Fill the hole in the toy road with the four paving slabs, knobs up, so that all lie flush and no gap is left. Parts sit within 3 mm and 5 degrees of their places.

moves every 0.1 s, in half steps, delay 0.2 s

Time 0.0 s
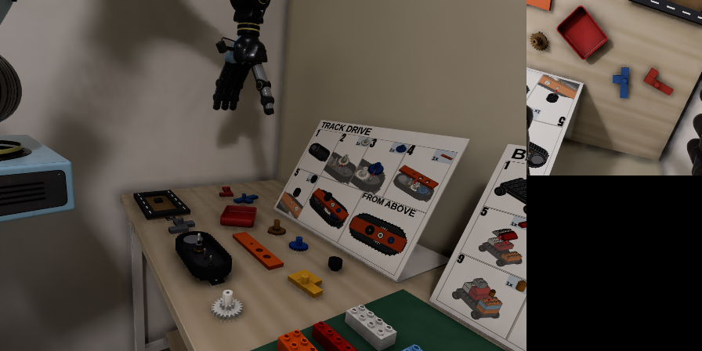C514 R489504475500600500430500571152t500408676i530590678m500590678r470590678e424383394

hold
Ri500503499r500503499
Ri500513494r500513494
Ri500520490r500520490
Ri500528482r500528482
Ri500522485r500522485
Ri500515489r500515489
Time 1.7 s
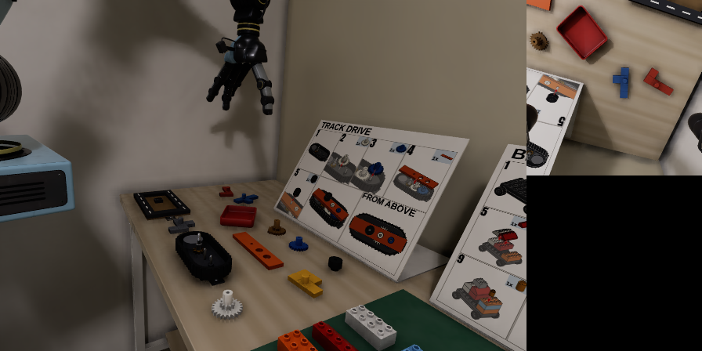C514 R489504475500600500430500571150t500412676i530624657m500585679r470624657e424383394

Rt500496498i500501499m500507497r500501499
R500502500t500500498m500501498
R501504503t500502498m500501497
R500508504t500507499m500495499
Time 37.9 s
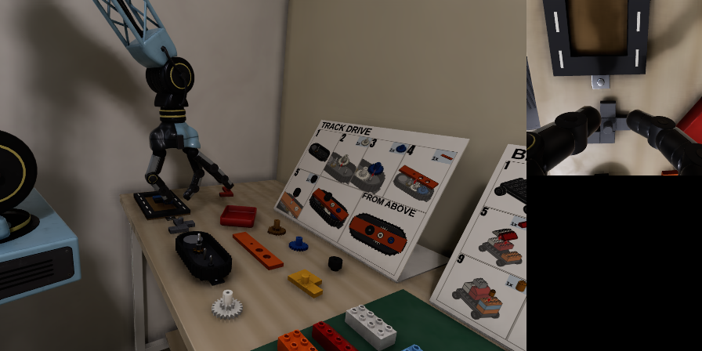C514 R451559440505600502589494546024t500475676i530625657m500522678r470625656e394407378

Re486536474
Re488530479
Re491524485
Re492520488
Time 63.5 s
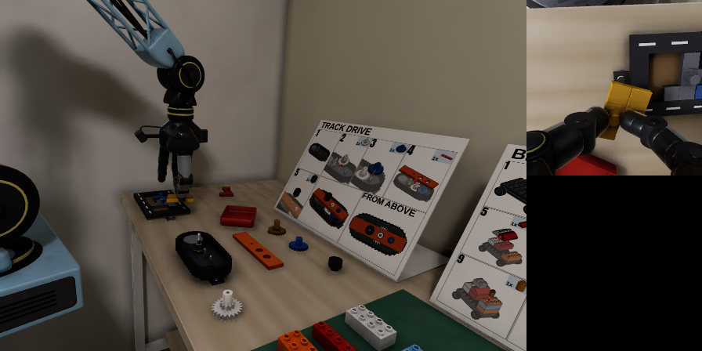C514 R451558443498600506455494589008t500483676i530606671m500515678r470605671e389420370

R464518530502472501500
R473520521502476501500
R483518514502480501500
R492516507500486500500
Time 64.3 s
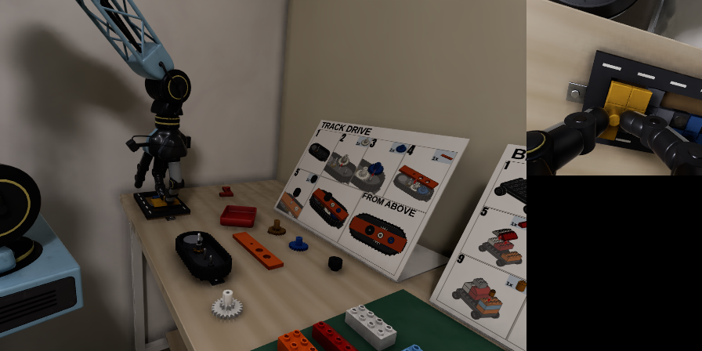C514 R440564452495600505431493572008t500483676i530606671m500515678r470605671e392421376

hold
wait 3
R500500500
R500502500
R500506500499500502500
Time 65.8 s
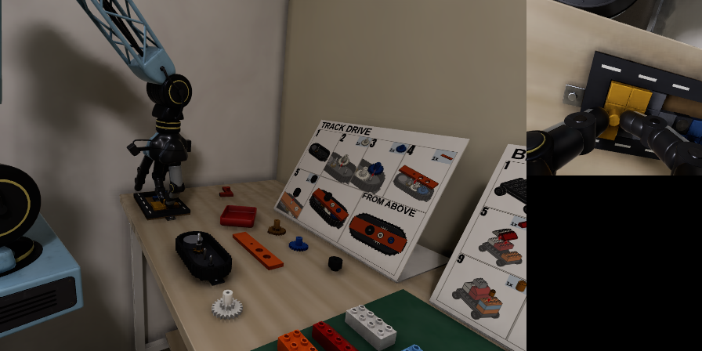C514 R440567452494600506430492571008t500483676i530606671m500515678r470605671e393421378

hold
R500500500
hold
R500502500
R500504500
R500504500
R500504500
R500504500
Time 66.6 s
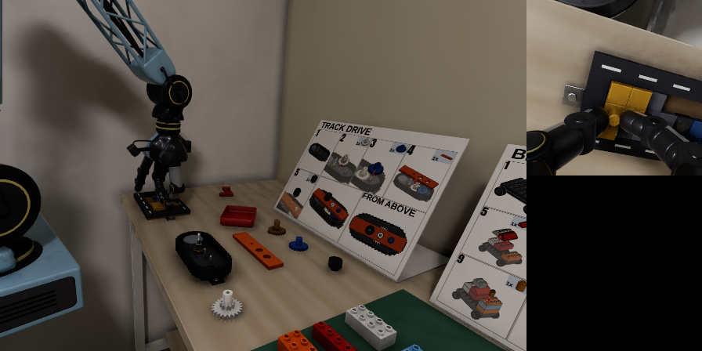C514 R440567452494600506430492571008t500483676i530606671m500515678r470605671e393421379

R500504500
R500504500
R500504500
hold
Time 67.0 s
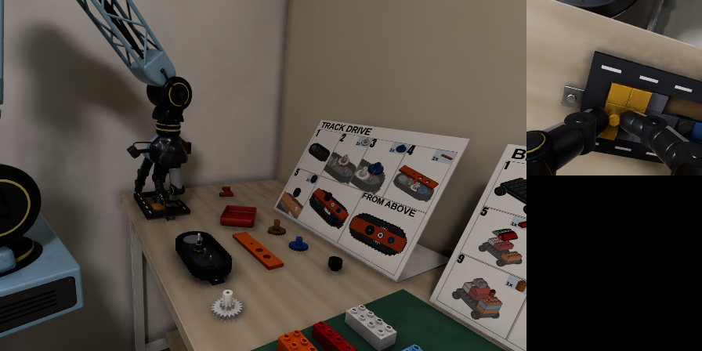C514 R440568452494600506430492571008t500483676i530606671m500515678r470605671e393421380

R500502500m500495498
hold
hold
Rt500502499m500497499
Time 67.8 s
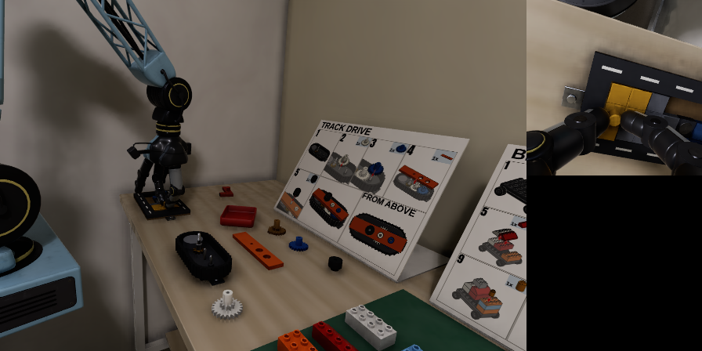C514 R440568452494600506430492571009t500483676i530606671m500516678r470605671e394421380

Rt500497500
Rt500493501m500504500
Rt500493501m500504500
Rt500492501m500503500
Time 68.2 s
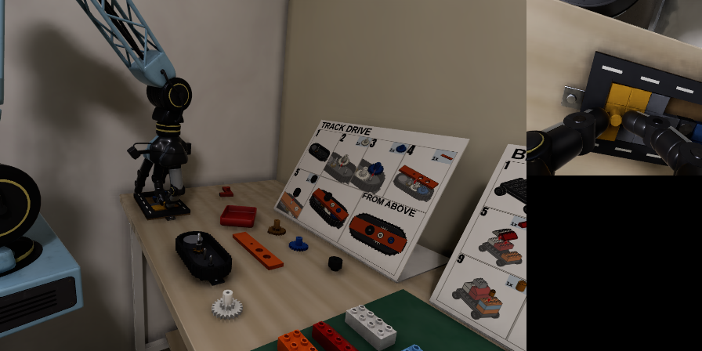C514 R440568452494600505430492571011t500483675i530606671m500518678r470605671e394421380

hold
Rt500494501m500499500
hold
hold
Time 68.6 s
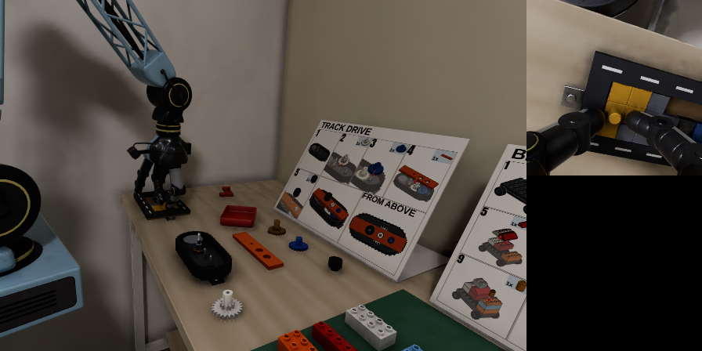C514 R440568452494600506430492571020t500478675i530606671m500521678r470605671e394421380

R500498500t500494501i500509494m500502500r500509494
R500492500t500494501i500514490r500514490
R500484500t500494501i500514490r500515489
R502474501t500501500i500511491r500511491
R505472504t500503499i500507494r500507494
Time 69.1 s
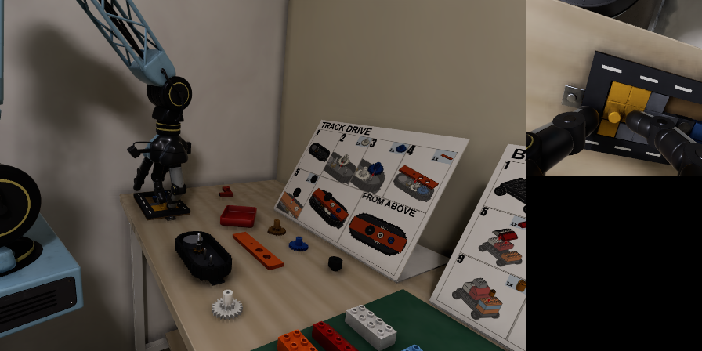C514 R440567452494600505430492571026t500472676i530615665m500522678r470615665e393421379

R509476509500498500500
R516480518500494500500r500503498
R525482527498488499500t500502500
R535482540498482499500i500501499
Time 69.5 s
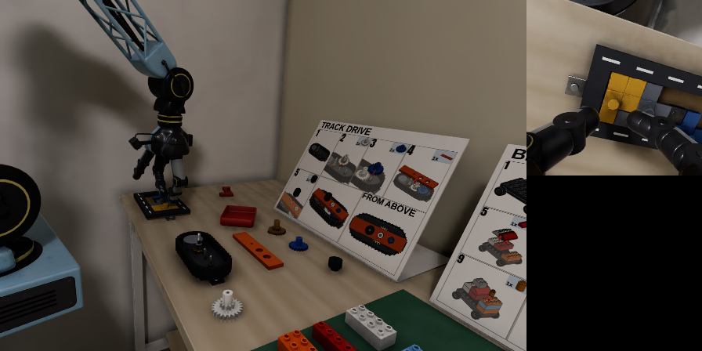C514 R441562453494600506429492570025t500474676i530623658m500522678r470623658e392421377

R542486548500476500500
R546488554500474500500
R549492557500472500500
R550494564500472500500e528512568
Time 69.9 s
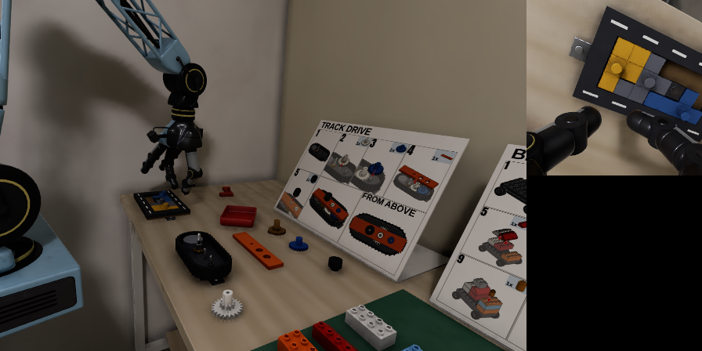C514 R448559462494600504420492560024t500475676i530624657m500522678r470625657e395421383

R549494566500472500500e528514570
R546496567501472498500
R547496565501472498500
R546500567503472499500
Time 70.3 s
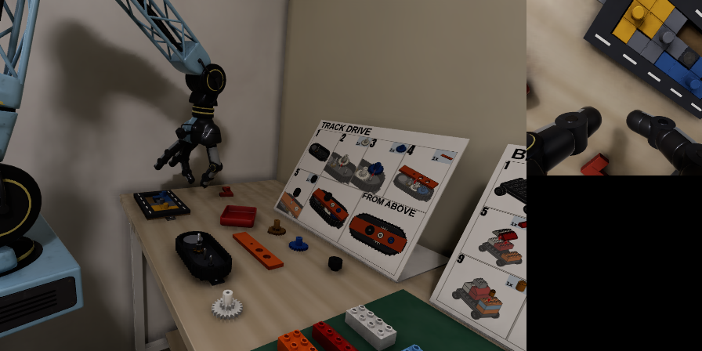C514 R458557474493600502410492543024t500475676i530624657m500522678r470625657e401424396

R545502569503472499500
R542504567501474498500
R538506566501472498500
R534510560500472500500
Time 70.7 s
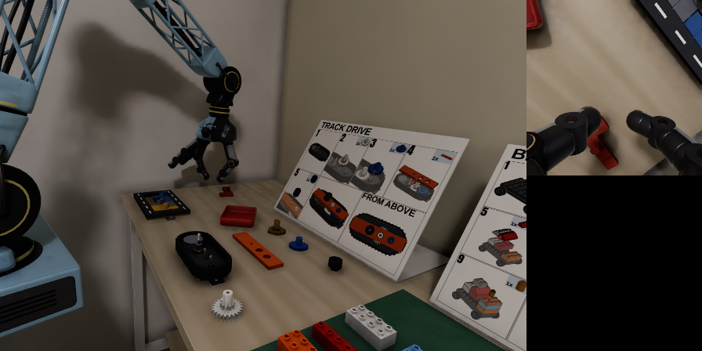C514 R467557488493600502403493524024t500475676i530625657m500522678r470625657e408428409

R532514554502472501500
R525518547503474499500
R518522537503476499500
R512522523501478498500e512516527
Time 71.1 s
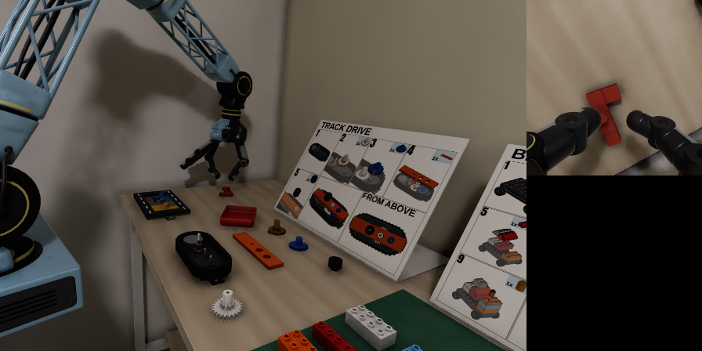C514 R474560500492600500400492505024t500475676i530625657m500522678r470625657e415433420

R507520514501484498500
R501514507501490498500
hold
R500502500
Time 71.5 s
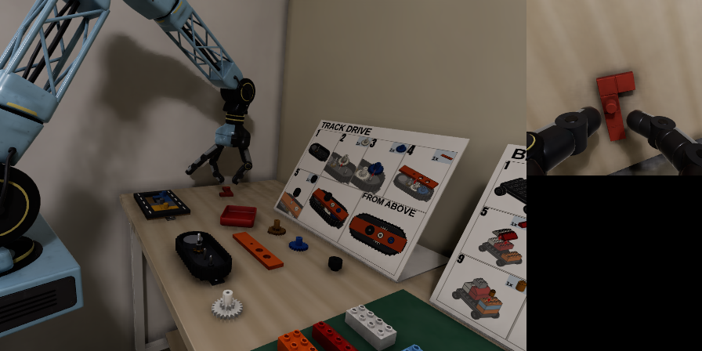C514 R476564504493600499401493492024t500475676i530625657m500522678r470625657e419437426

hold
hold
hold
R501500498
R501502498
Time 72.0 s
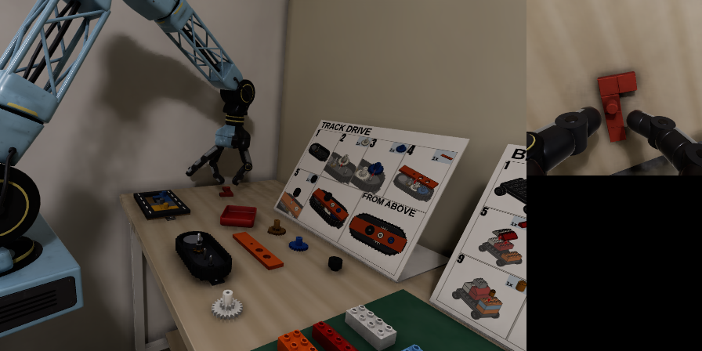C514 R476564504493600499401493491024t500475676i530625657m500522678r470625657e419437426

R501508498
R501514498
R503518499
R502520501
R500518500
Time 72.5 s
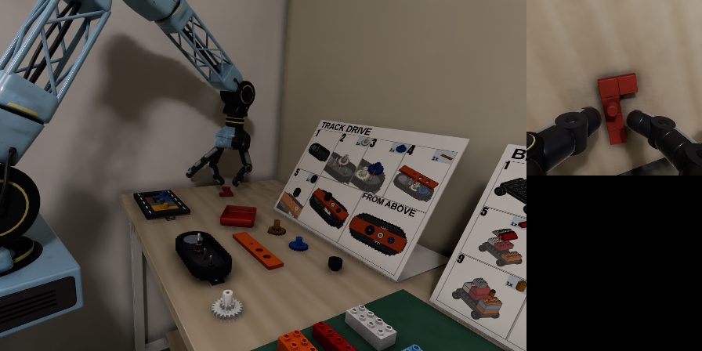C514 R476566504493600499401493491024t500475676i530625657m500522678r470625657e419437426

R498516499
R500510500
R500506500
hold
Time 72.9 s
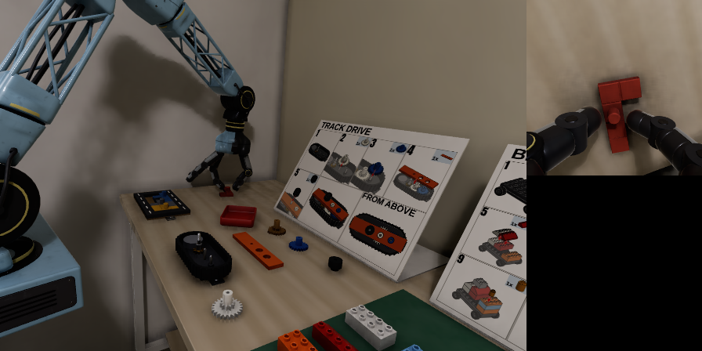C514 R476569504493600499401493491024t500475676i530625657m500522678r470625657e420438428

hold
hold
hold
hold
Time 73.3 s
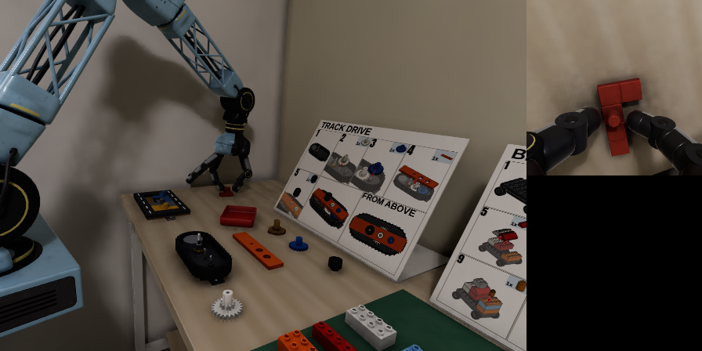C514 R476570504493600499401493491024t500475676i530625657m500522678r470625657e421439428

Rt500503499i500498502m500496499r500498501
R502500501t500501500i500501500m500499500r500499500
Ri500500501m500499500
Rt500503499i500495504m500496499r500497503
Rt500499500i500499500m500501500r500502499
Rt500502499i500499501m500497499r500499501
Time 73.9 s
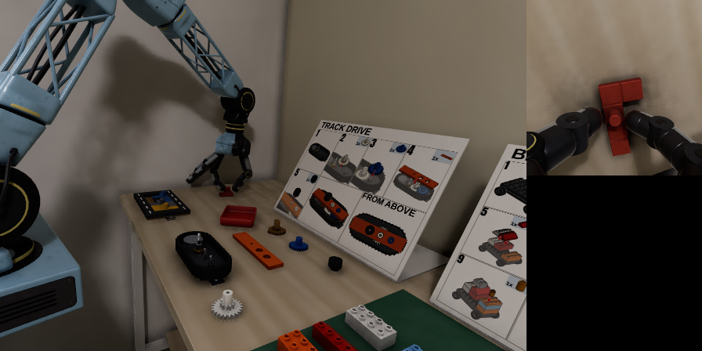C514 R477570504493600499401493491021t500476675i530624657m500521678r470623657e421439428

Rt500500501i500504497m500501501r500502498
Rt500503501m500497501
Rt500503501
Rt500504500m500496500
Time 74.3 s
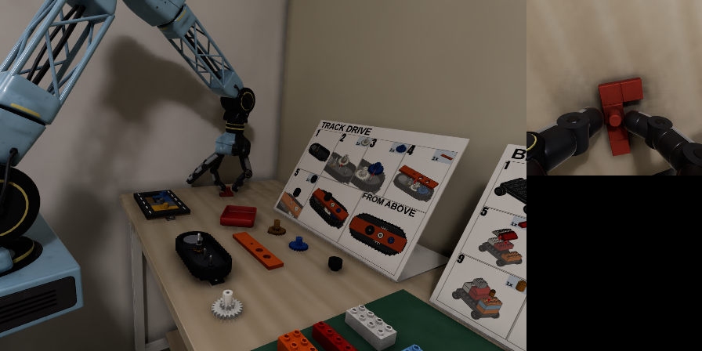C514 R477570504493600499401493491018t500478675i530624657m500519677r470623658e421439428

Rt500505500m500495500
Rt500505500m500495500
Rt500505500m500499500
Rt500502499i500499501m500496498r500499501
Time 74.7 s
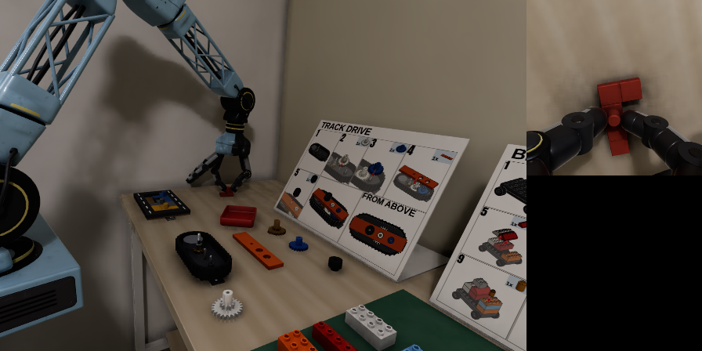C514 R477570504493600499401493491011t500482676i530625657m500516678r470625657e421439428

Rt500503498i500495504m500494497r500493506
Rt500502498i500493506m500493497
Rt500504499i500493506m500492498r500492506
Ri500492506r500492506
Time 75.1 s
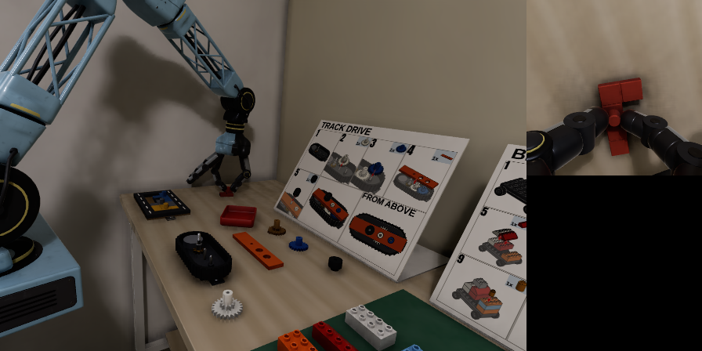C514 R477570504493600499401493491009t500483676i530622659m500515678r470621660e421439428

R500498500t500505499r500492506
Rr500492505
Ri500495503r500493505
Ri500495503r500495503
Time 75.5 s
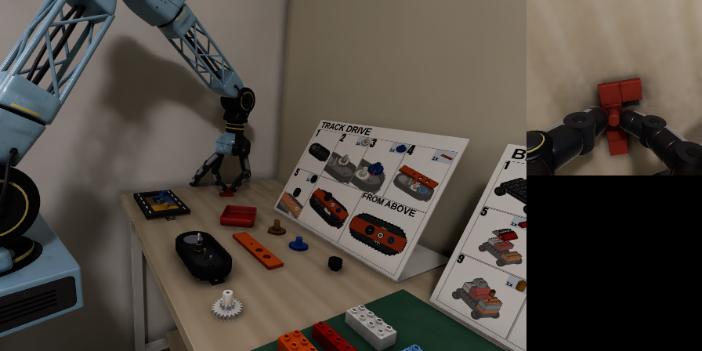C514 R477570504493600499401493491009t500482676i530613666m500514678r470612667e421439428

R500498500i500494503r500497502
R500496500
R500494500
R501494498
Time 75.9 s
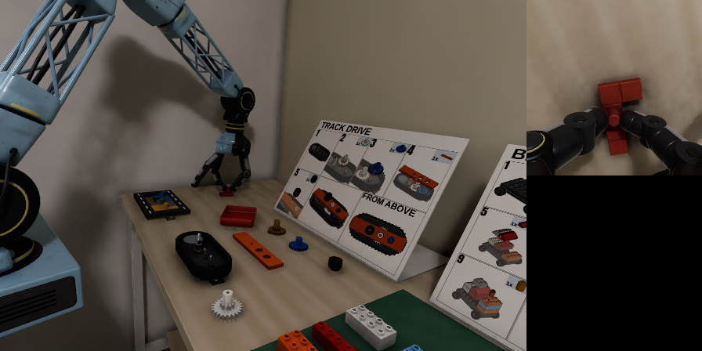C514 R477570504493600499401493491009t500483676i530607670m500515679r470606671e421439428

R501494498500502500500i500499501
R501494498500506500500
R499492497500512500500
R500490496500520500500
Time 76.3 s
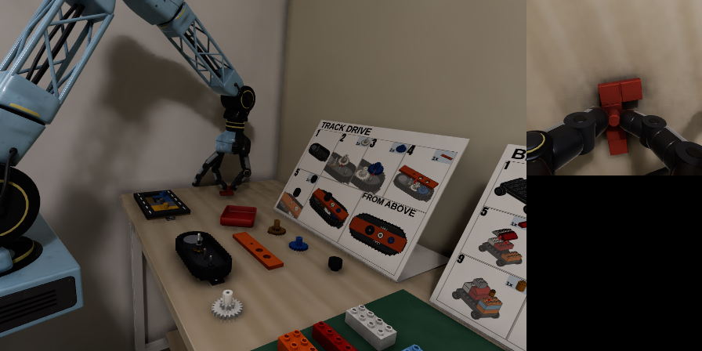C514 R477569504493600500401493492009t500483676i530606670m500515679r470606671e420438428

R499488493500526500500
R499486488499532502500
R498484486499538502500
R497482483500540500500
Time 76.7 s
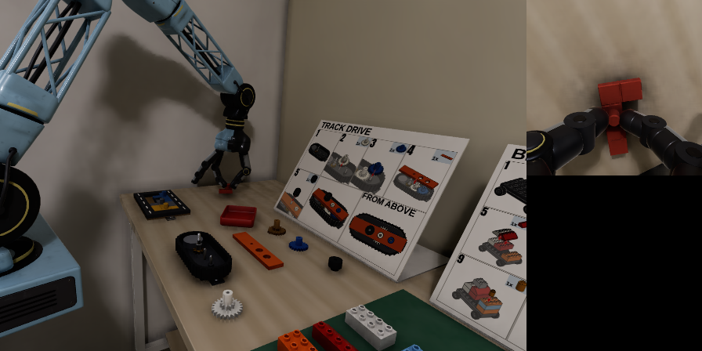C514 R477567503493600500400493506009t500483676i530605671m500515679r470606671e419437426

R492482479500540500500
R490482474498540499500
R489482471498540499500e472484480
R485486471499540502500
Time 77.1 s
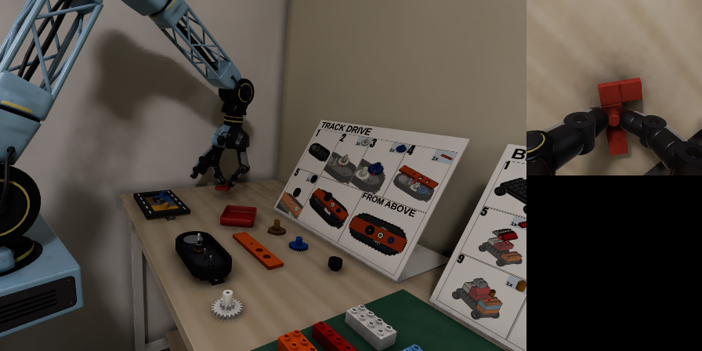C514 R476564499493600502406493533009t500483676i530605671m500515679r470606671e416435423

R483488470499540502500
R482490468499540502500
R479492469498540499500
R477492470498540499500
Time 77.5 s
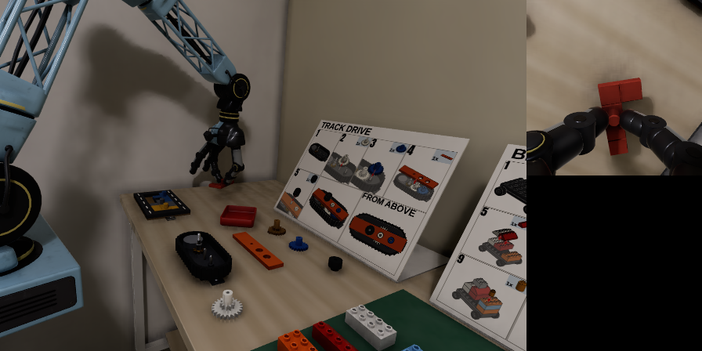C514 R473561493494600503419493558009t500483676i530605671m500515679r470606671e411432419

R476494471500540500500
R476494471499542502500
R473494472499542502500e486486463
R472494474497540501500
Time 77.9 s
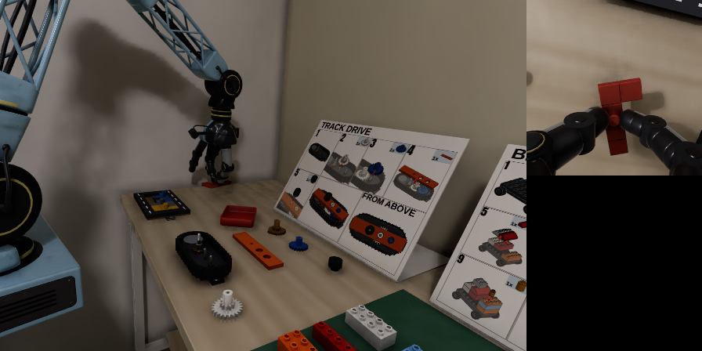C514 R468560487495600505439493579009t500483676i530605671m500515679r470606671e406429412

R472494474500540500500
R470496475500540500500
R471496478500540500500e489488462
R470496480499540502500
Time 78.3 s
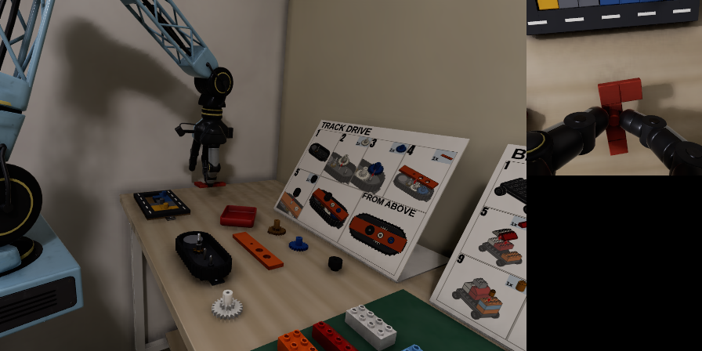C514 R463559482496600506464493593009t500483676i530605671m500515679r470606671e403426406

R469498481499540502500
R464498482499540502500
R464498482500540500500
R466498482500540500500
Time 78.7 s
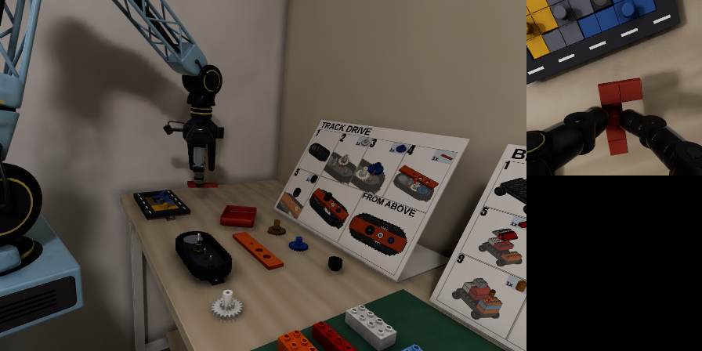C514 R456558478498600507492493599009t500483676i530605671m500515679r470606671e400424399

R467498485499540502500
R466500487499540502500
R466500489499542502500
R465500491500542500500
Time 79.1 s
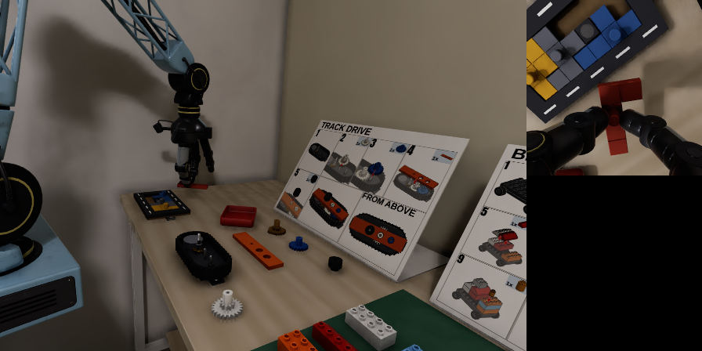C514 R450558475499600507520493598009t500483676i530605671m500515679r470606671e397422393

R464500492500540500500
R464500492500540500500
R464500492499540502500
R465502495499540502500
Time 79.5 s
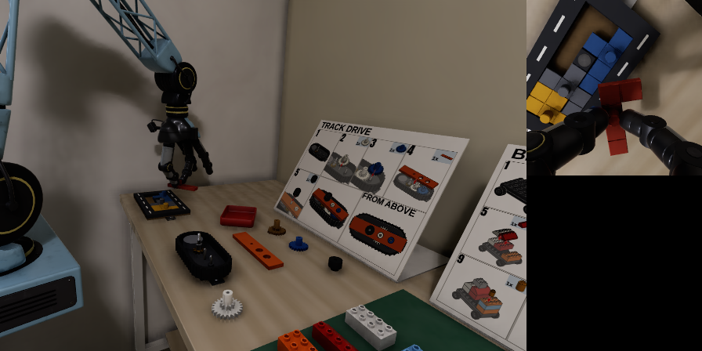C514 R442558473501600507547493588009t500483676i530605671m500515679r470606671e394421388

R464502497500540500500
R500500500500500500500
hold
hold
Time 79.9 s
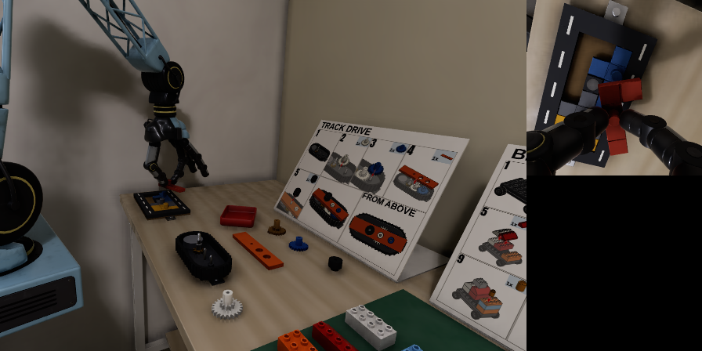C514 R435558472503600506569493572009t500483676i530605671m500515679r470606671e393421384

hold
hold
hold
hold
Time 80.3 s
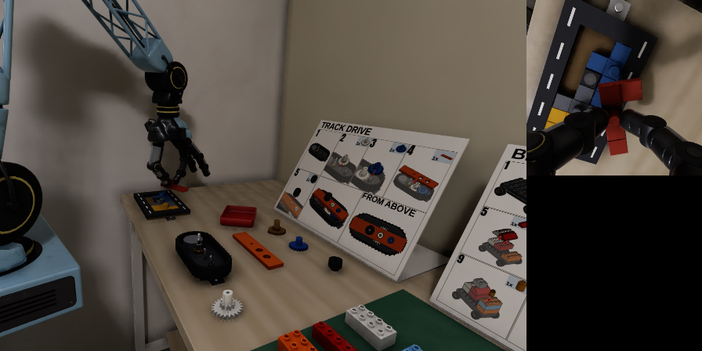C514 R438558472502600506562494578009t500483676i530605671m500515679r470606671e393421385

hold
Re501490507
Re502482514
R500502500e504474520
Re505474522
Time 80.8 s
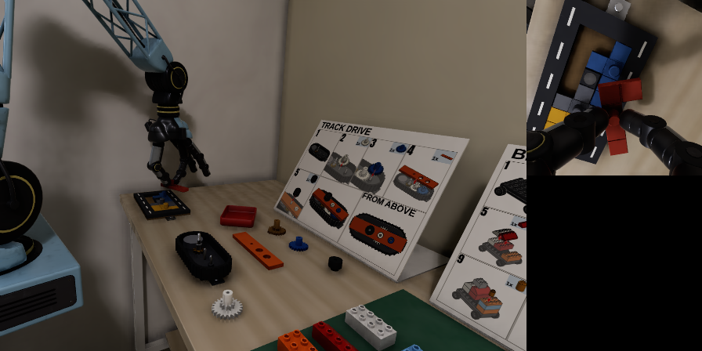C514 R438558472502600506562494578009t500483676i530605671m500515679r470606671e393421385

Re506470525
Re505468527
Re506464529
Re507464532
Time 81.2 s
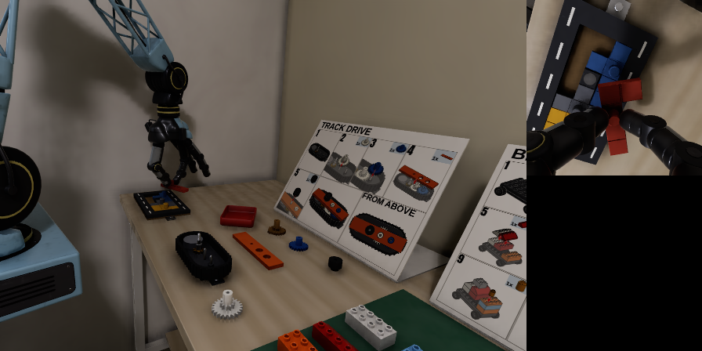C514 R438559472502600506562494578009t500483676i530605671m500515679r470606671e394415390

Re509462533
Re508464535
Re508464535
Re510466535
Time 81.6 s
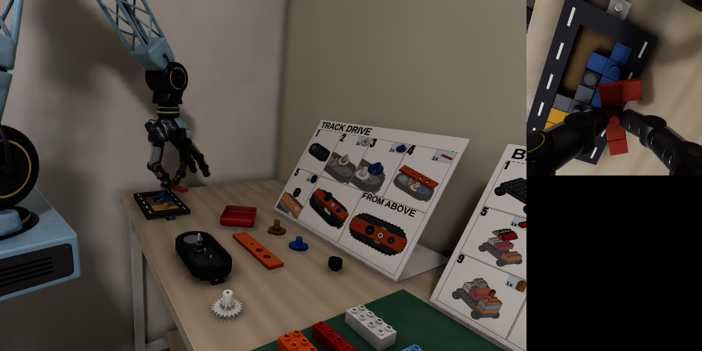C514 R438559472502600506562494578009t500483676i530605671m500515679r470606671e396408396

Re510466535
Re510466535
R500498500e510468535
Re512468536
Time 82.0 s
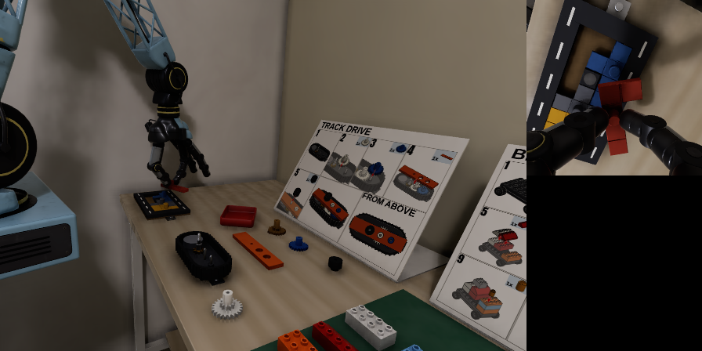C514 R438559472502600506562494578009t500483676i530605671m500515679r470606671e398402404

Re514468537
Re513472534
Re511480525
R500498500e506486516
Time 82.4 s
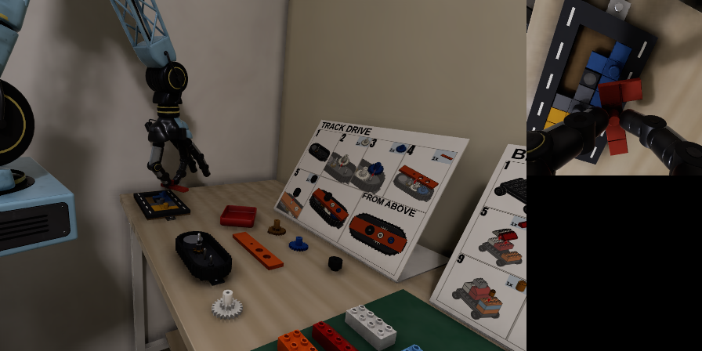C514 R438559472502600506562494578009t500483676i530605671m500515679r470606671e400395411

Re505490509
hold
hold
hold
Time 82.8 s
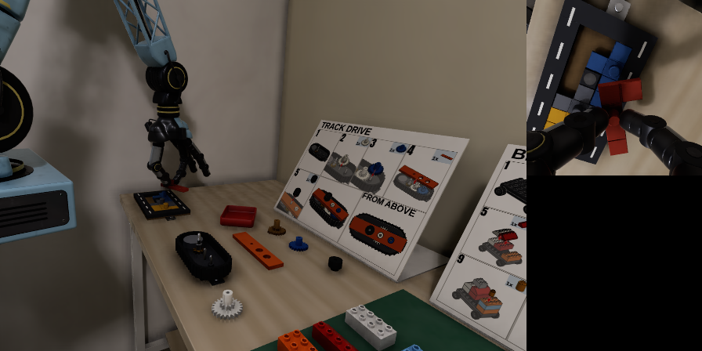C514 R438558472502600506562494578009t500483676i530605671m500515679r470606671e402392416

hold
hold
Re508498497
hold
Re517498492
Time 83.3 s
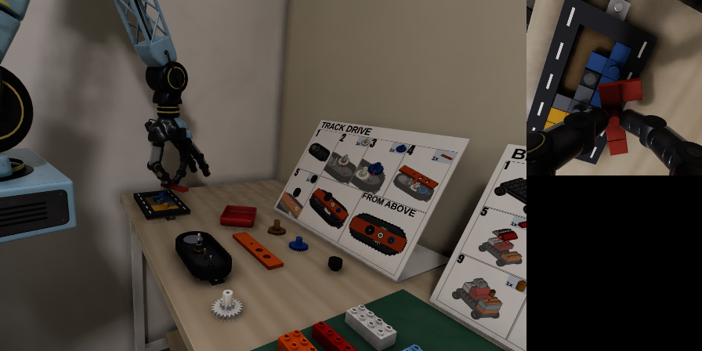C514 R438558472502600506562494578009t500483676i530605671m500515679r470606671e402392416

hold
Re520498489
hold
Re520498489
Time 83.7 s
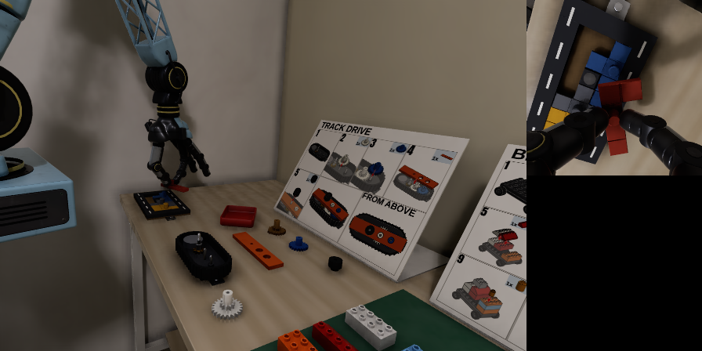C514 R438558472502600506562494578009t500483676i530605671m500515679r470606671e405392415

hold
Re518500489
hold
Re518500489
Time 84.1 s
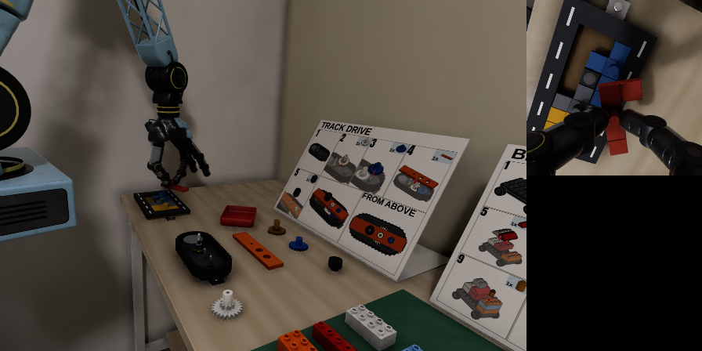C514 R438558472502600506562494578009t500483676i530605671m500515679r470606671e408391413

R498498499500502500500
R498498499500506500500
R494500499500512500500
R489500499501520498500
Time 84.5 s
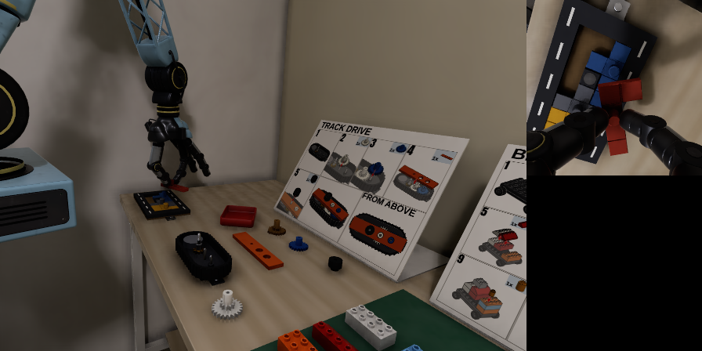C514 R438558472502600506563494578009t500483676i530605671m500515679r470606671e411392411

R480500500501526498500
R471498500501532498500
R467498500501534498500
R462500500502534496500
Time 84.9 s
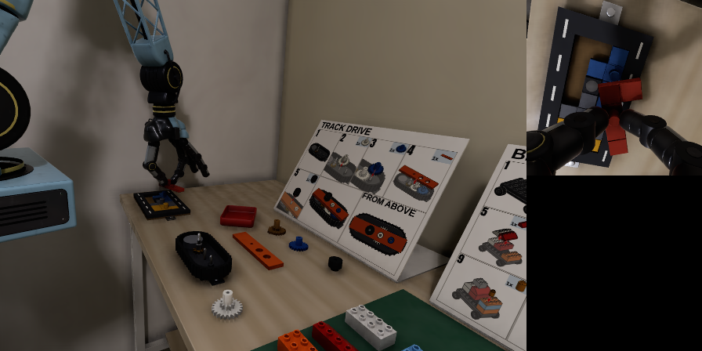C514 R435558472504600506573493568009t500483676i530605671m500515679r470606671e408391412

R456502500502532496500
R454504499501532498500
R459508499501530498500
R465514499501524498500e488502512
